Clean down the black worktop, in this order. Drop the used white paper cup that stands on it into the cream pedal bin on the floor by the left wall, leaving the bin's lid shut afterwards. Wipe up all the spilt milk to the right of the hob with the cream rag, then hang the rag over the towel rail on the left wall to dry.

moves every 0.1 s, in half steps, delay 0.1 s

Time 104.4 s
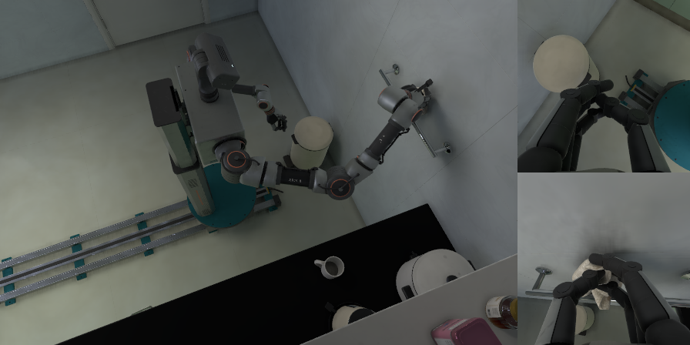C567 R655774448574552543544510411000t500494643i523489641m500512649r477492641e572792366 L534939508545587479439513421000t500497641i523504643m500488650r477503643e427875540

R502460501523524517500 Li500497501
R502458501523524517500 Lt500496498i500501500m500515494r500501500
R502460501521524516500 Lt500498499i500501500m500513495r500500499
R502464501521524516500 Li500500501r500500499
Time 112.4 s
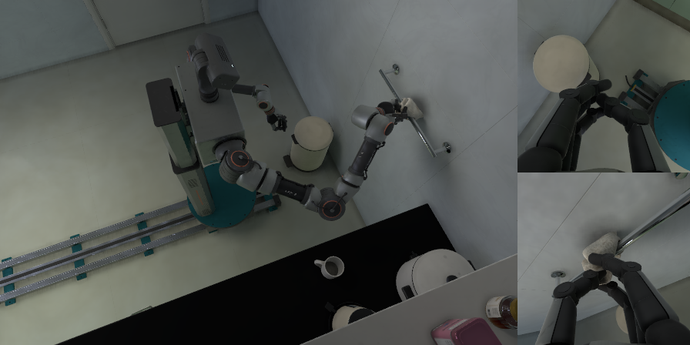C567 R637795441577547543512556418000t500496643i523488641m500512649r477492641e565811350 L534939508545587479439513421000t500497641i523503644m500489650r477503644e427875540

R489538494491490495500 Lt500501501i500498501m500512495r500498501
R492538498495494497500
R498538499 Li500498501r500498501
R502536501 Li500499500r500499500
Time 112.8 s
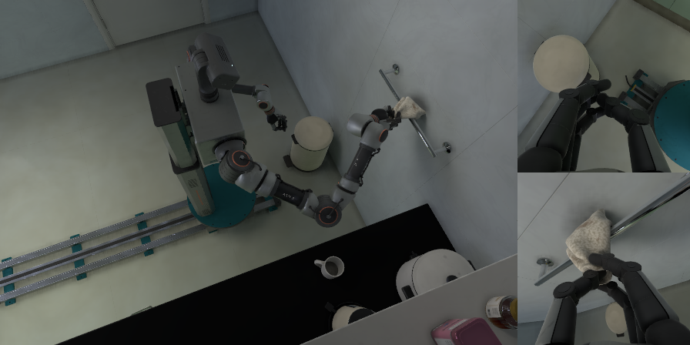C567 R635803440576547545517552416000t500496643i523489641m500512649r477492641e562815346 L533939508545587479439513421000t500498641i523501645m500489650r477501645e427875540

R502536501
R504534502 Lt500499499i500501499m500513494r500500499
R504530500 Lt500496498i500502499m500514494r500502499
Lt500494497i500503499m500515494r500503499
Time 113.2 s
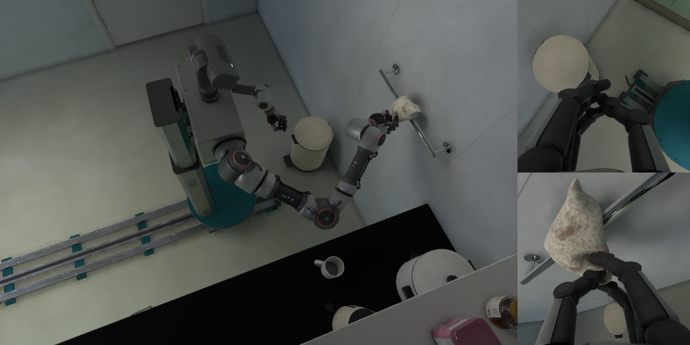C567 R636810440576547545517552416000t500496643i523489641m500512649r477492641e561818345 L533939508545587479439513421000t500498641i523501644m500489649r477501644e427875540

R500504500 Lt500490494i500505498m500518492r500505498
Lt500493497i500502499m500516493r500502499
Lt500498500i500499501m500514495r500499501
Lt500500501i500497501m500513494r500497501
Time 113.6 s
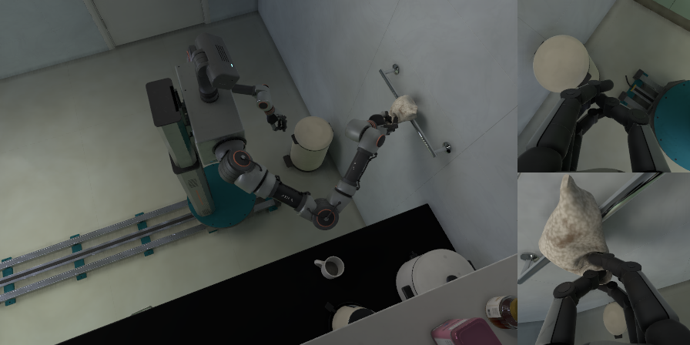C567 R636811440576547545517552416000t500496643i523489641m500512649r477492641e561819345 L533939508545587479439513421000t500497640i523504643m500488650r477504643e427875540

Lt500502501i500496502m500512495r500496502
Lt500506503i500495502m500509496r500495502
Lt500501500i500498501m500512495r500498501
Lt500496498i500502499m500514494r500502499
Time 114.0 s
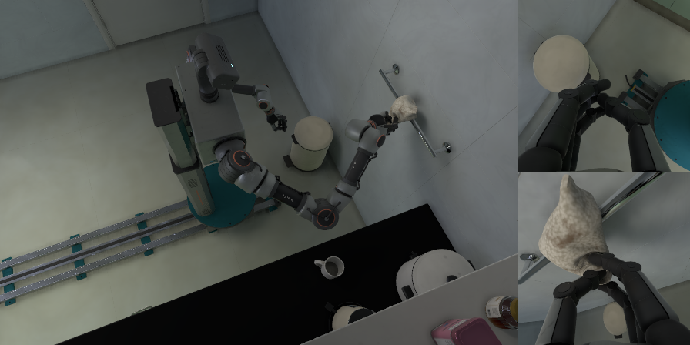C567 R636811440576547545517552416000t500496643i523489641m500512649r477492641e561819345 L534939508545587479439513421000t500499642i523500645m500489650r477500645e427875540

Lt500492496i500505498m500515493r500505498
Lt500490495i500505497m500517492r500505497
Lt500494497i500502499m500515493r500502499
Lt500499500i500498501m500513495r500498501
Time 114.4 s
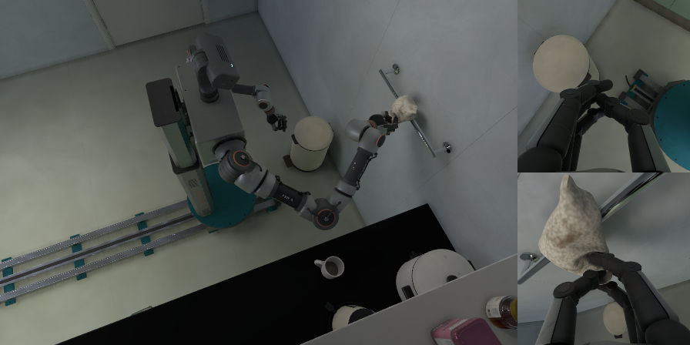C567 R636811440576547545517552416000t500496643i523489641m500512649r477492641e561818345 L534939508545587479439513421000t500497640i523504643m500489650r477504643e427875540

Lt500498499i500498501m500514494r500498501
Lt500498499i500498501r500498501
Lt500498499
Lt500497499
Lt500496498i500501500r500501500
Rt500515492i500501500m500481492r500502500
Rt500485502i500507500m500506499r500508501 Lt500498499i500500499r500499500
Rt500482504r500507501 Lt500499500i500498500m500513494
Rt500482504i500512505m500506499r500514507 Li500499500
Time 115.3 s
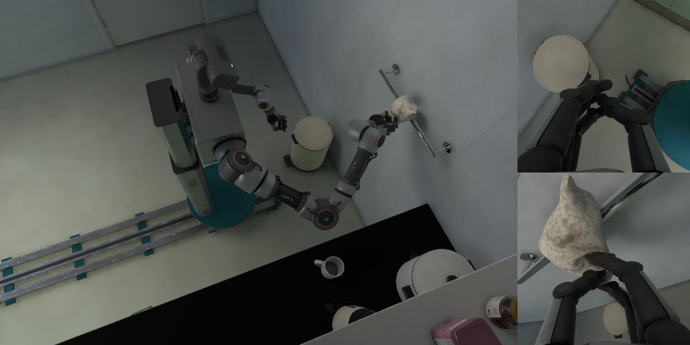C567 R636811440576547545517552416004t500493643i523491640m500515649r477495641e561818345 L534939508545587479439513421000t500498641i523503644m500489650r477502644e427875540

Rt500481503i500514507m500506499r500514506 Lt500493496i500502499m500517493r500503499
Rt500482501i500514507m500507499r500515506 Lt500491495i500504498m500517492
Rt500483500i500513505m500507499r500513504 Lt500492496i500503499m500517493
Rt500483499i500512503m500509499r500513503 Lt500495497i500501500m500516493r500501500
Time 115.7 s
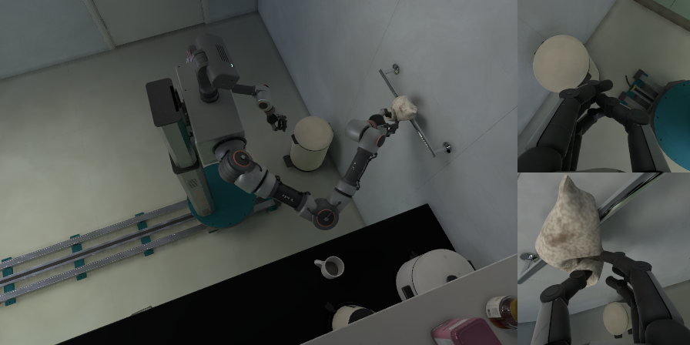C567 R636811440576547545517552416033t500471646i523506647m500522647r477511648e561818345 L534939508545587479439513421000t500497640i523504643m500489649r477504643e427875540

Rt500485499i500511502m500509500r500512502 Lt500498499i500498501m500514494r500498501
Ri500511501m500509500r500511501 Lt500500501i500496502m500513495r500496502
Rt500494499i500511501r500511500 Lt500499500i500497501r500497501
Ri500511501r500511500 Lt500498499i500499501m500514494r500499500
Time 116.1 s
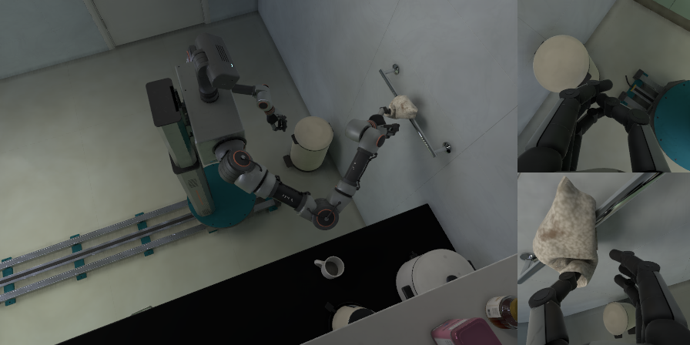C567 R636811440576547545517552416058t500456646i523519650m500532647r477525651e561818345 L534939508545587479439513421000t500498641i523502644m500489650r477502644e427875540

Ri500511501r500511500 Lt500498499m500513494
Ri500511500r500511500 Lt500497499i500501500m500514494
Ri500511500r500511499
Ri500510499r500511499
